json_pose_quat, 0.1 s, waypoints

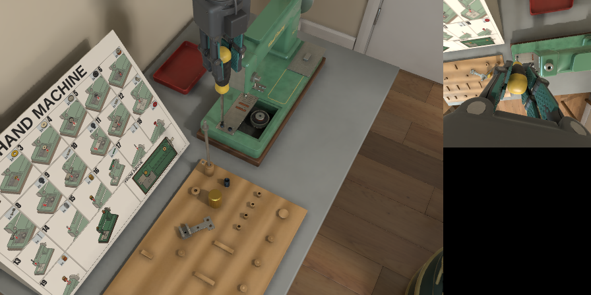R 909 28 244, 0 1 -100, -61 -79 -1, 28. Base. Camera 727 605 840, 17 -54 -82, -96 -29 -1
{"arm": {"position": [0.909, 0.028, 0.244], "rotation": [0.004, -0.947, 0.322, 0.002], "gripper": 0.028}, "base": [0.000, 0.000, 0.000]}

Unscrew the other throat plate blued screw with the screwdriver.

{"arm": {"position": [0.908, 0.030, 0.249], "rotation": [0.005, -0.948, 0.317, 0.004], "gripper": 0.000}, "base": [0.000, 0.000, -0.001]}
